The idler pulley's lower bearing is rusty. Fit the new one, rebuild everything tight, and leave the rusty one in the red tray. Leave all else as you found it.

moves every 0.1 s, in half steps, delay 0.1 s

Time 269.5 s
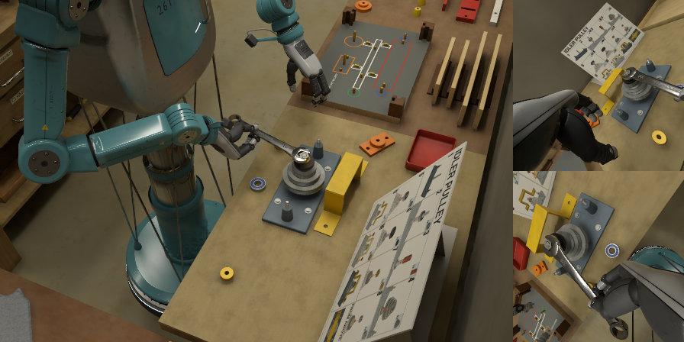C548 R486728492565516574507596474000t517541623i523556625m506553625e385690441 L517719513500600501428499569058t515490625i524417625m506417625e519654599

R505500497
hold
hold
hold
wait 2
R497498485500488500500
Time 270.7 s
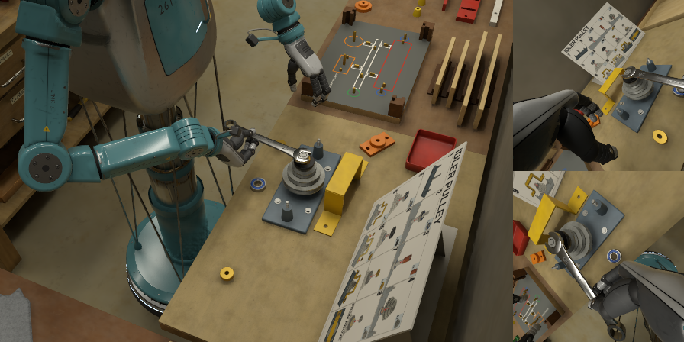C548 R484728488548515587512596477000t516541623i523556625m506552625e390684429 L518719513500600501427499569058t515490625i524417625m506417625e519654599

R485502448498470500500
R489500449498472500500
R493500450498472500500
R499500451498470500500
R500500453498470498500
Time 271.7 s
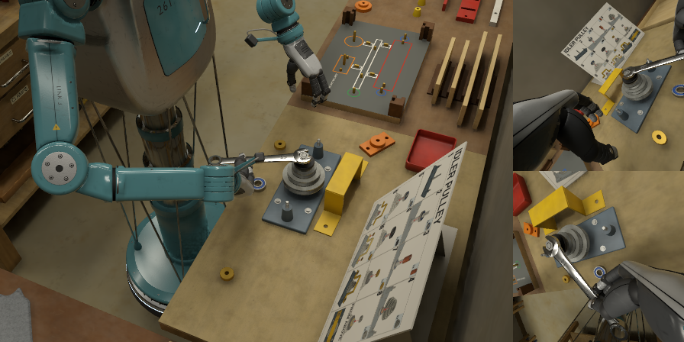C548 R480728468499515599522596485000t516541623i523556625m506552625e403676418 L517719513500600501428499569058t515490625i524417625m506417625e519654599

Rt501546468m498477484
hold
hold
R485500495500500498500
R469500490
R458500486
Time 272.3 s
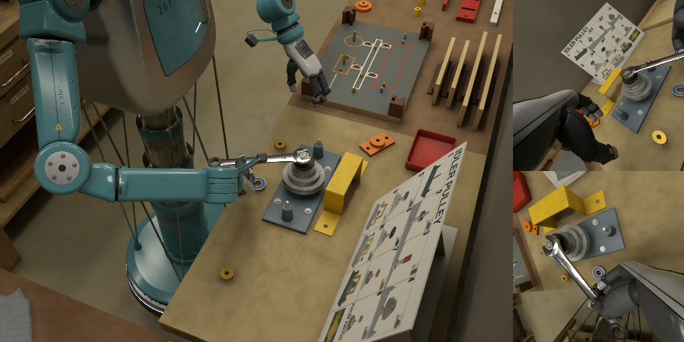C548 R479728467497515599522596486000t516541623i523555625m506552625e404675417 L517719513500600501428499569058t515490625i524417625m506417625e519654599

R457502482500502498500
R460502476500514498500
R463500471500528500500
R457500466500540500500e428450481
R454500461502546500500
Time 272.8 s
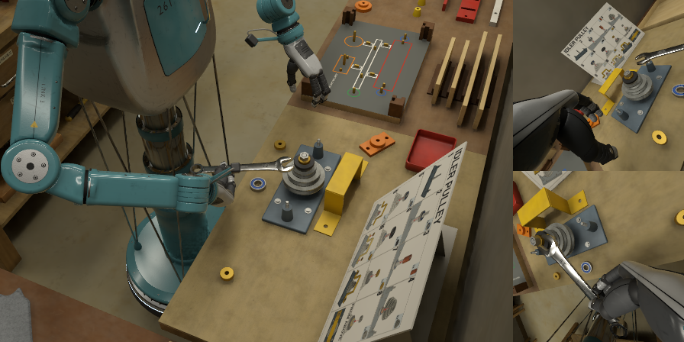C548 R468728462507516598521596483000t515541623i523555625m506553625e391670414 L517719513500600501428499569058t515490625i524417625m506417625e519654599

R453500459502548500500
R456502462500548500500
R461508467500546500500
R468514474500542500500
R477532480500526500500
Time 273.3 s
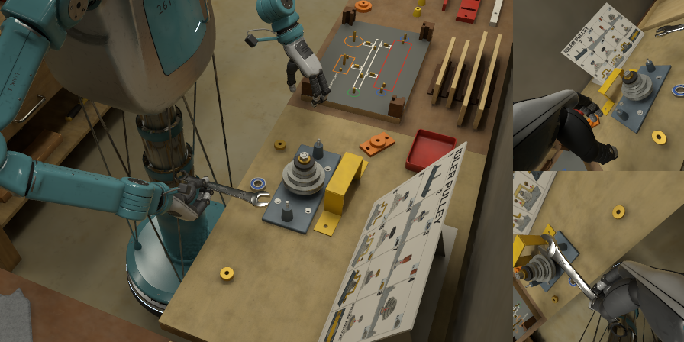C548 R458729451548515587512596476000t515541623i523555625m506553625e374654410 L517719513500600501428499569058t515490625i524417625m506417625e519654599

R487552483500510500500
R498564489
R503564494
R504558499
R504548501
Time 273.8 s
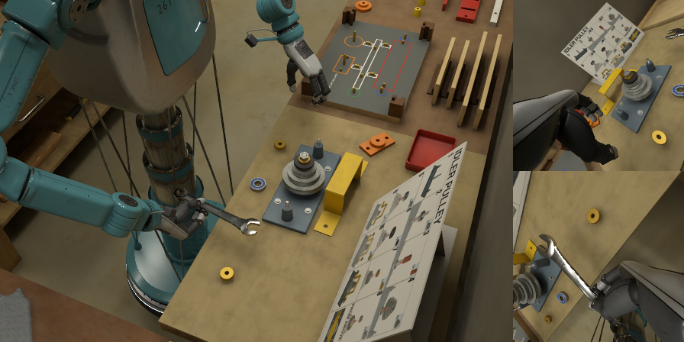C548 R456742447558515580509597476000t515541623i523555625m506553625e372663416 L517719513500600501427499569058t515490625i524417625m506417625e519654599

R502528500
hold
hold
hold
hold
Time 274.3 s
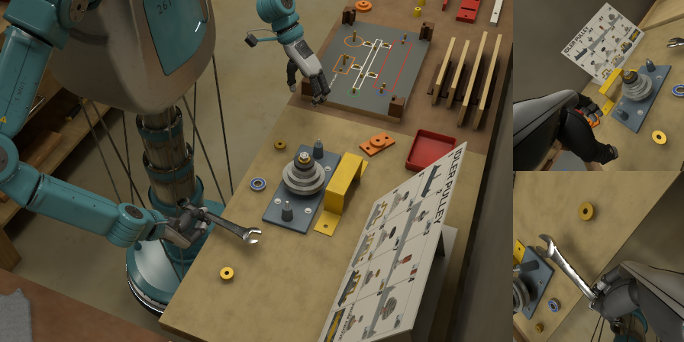C548 R456749447557515580509597475000t515541623i523555625m506553625e373668420 L517719513500600501428499569058t515490625i524417625m506417625e519654599

R505510497501500508500
R509522496503498515500t502545469i493469480m497475483
R507524495506498513500
R502522498504498509500
R500518498
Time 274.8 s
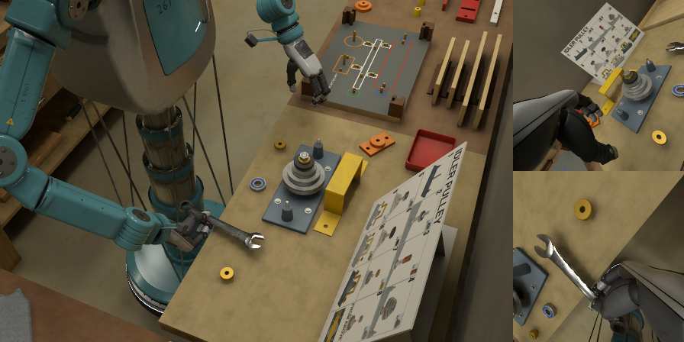C548 R458753446556517581502598478000t514541623i523554625m507553626e377670419 L517719513500600501427499569058t515490625i524417625m506417625e519654599

R500516498500500502500
R500510498
R500504500498500500500
R500500500
hold
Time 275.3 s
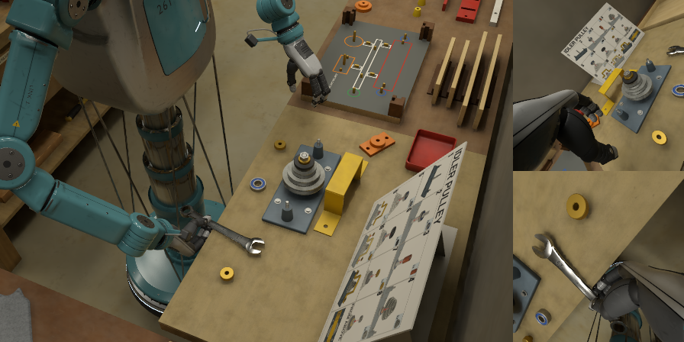C548 R458756446555518582500598479000t514541623i523554625m507553626e379673420 L517719513500600501428499569058t515490625i524417625m506417625e519654599

hold
R500500500500500500500t500526488i496483492m498486492
Rt500499500i500499500m500499500
R500500500i502501500m500501500
Rt501499500i503502500m500502500
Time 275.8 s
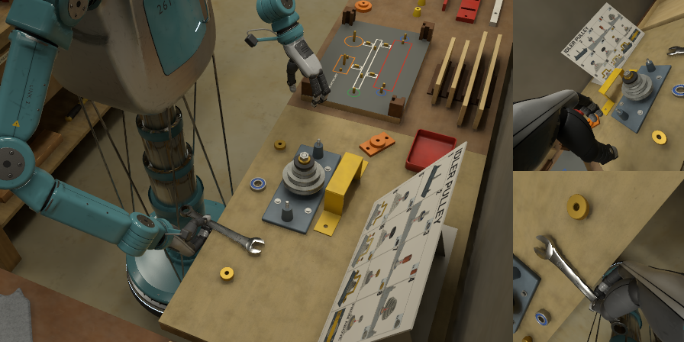C548 R458756446555518582499598478000t513539624i519555625m507554626e379672420 L517719513500600501428499569058t515490625i524417625m506417625e519654599

Rt500500499i501502499m500502499
Rt500499500i501502500m500503500
Rt501492500i501509500m500509500
Rt501487501i501511501m500512500
Ri500508500
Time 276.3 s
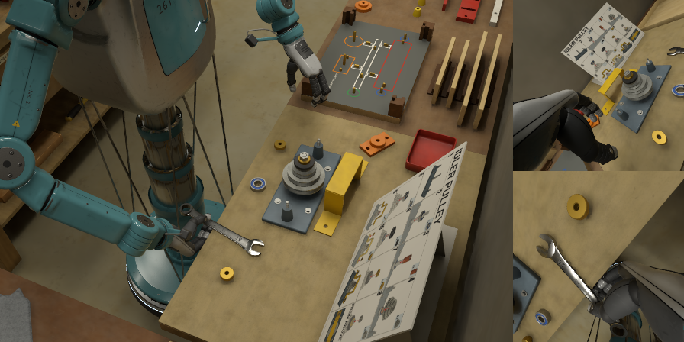C548 R458756446555519582500598478010t514535624i524560625m507559626e379672420 L517719513500600501428499569058t515490625i524417625m506417625e519654599

Rt500495500
Ri500501500m499501500
Rt500501500
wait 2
R488496488
R474492473
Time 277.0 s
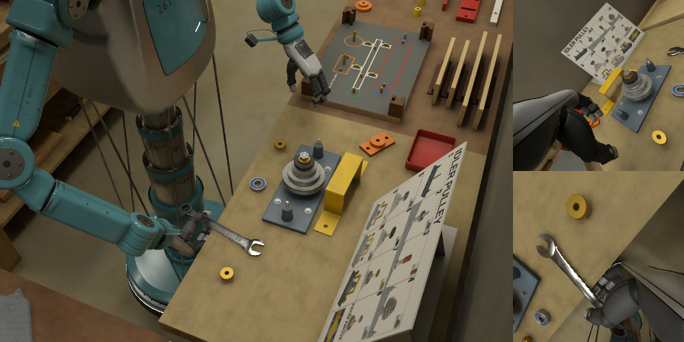C548 R458756446555519582499598478028t515526624i524568625m506568626e379673420 L517719513500600501428499569058t515490625i524417625m506417625e519654599

R469482468498496500500
R473470469492492497500
R485448481483482493500
R495426493474470489500
R508412501464460485500
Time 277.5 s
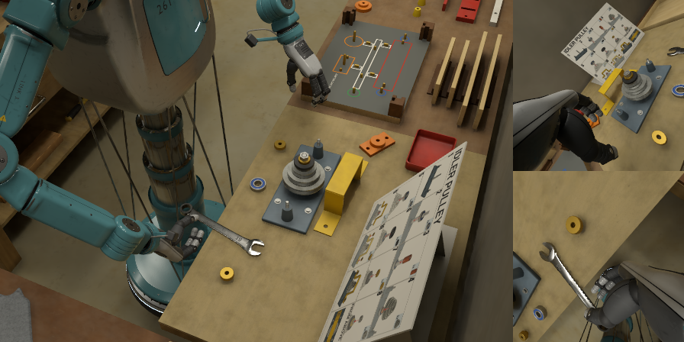C548 R452749439550523584504596472028t515526624i524568625m506568626e374664416 L517719513500600501428499569058t515490625i524417625m506417625e519654599

R517410505458454482500
R526430505455448480500
R532456504453446479500
R538472503451444479500
R542476504449444479500
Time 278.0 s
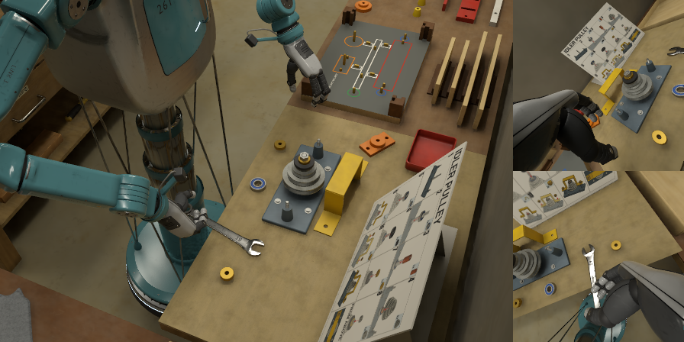C548 R455731440519551584536576446028t515526624i524568625m506568626e376648406 L517719513500600501427499569058t515490625i524417625m506417625e519654599

R544476502449444479500
R545478500449444479500
R542480504449444479500
R542480505449444479500
R552474505449444479500
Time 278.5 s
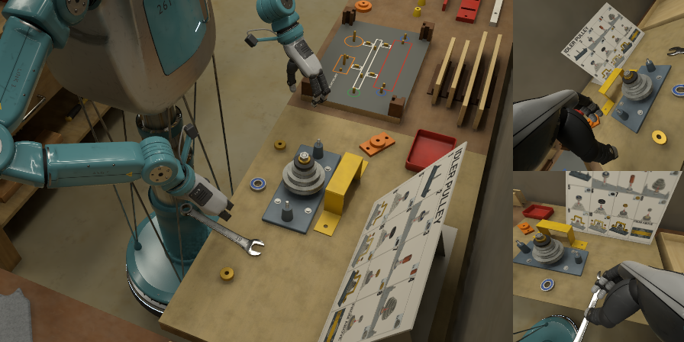C548 R465727440495584555576539448028t515526624i524568625m506568626e382654407 L517719513500600501428499569058t515490625i524417625m506417625e519654599

R564470504449446479500
R567470502453450479500
R560474503458454482500
R546478502468464486500
R532486502477476490500
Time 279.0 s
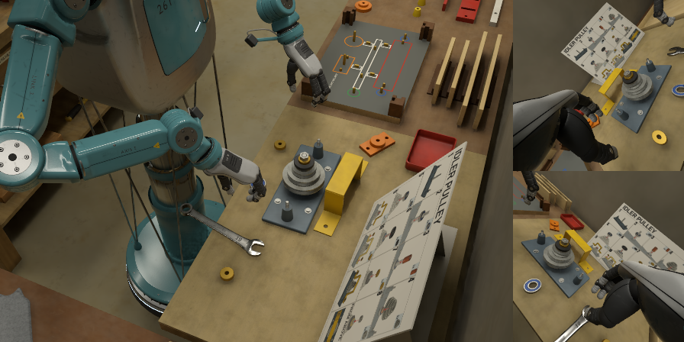C548 R481720439496599510598506482028t515526624i524568625m506568626e392662409 L517719513500600501427499569058t515490625i524417625m506417625e519654599

R516494503489488496500
R506498501
hold
hold
hold
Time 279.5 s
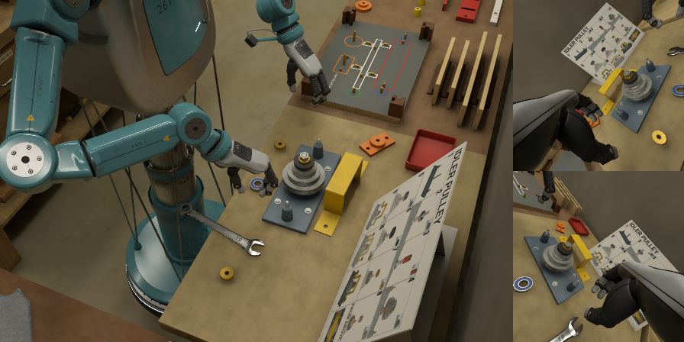C548 R486718439500600500600500493028t515526624i524568625m506568626e395663409 L517719513500600501428499569058t515490625i524417625m506417625e519654599

Rt500499501i500502501
Rt500491502i499511503m500492494
Rt500478502i496524502m499481478
Rt500469499i494530498m499479463
Rt500472497i494525496m500488461
Ri495514496m501495473
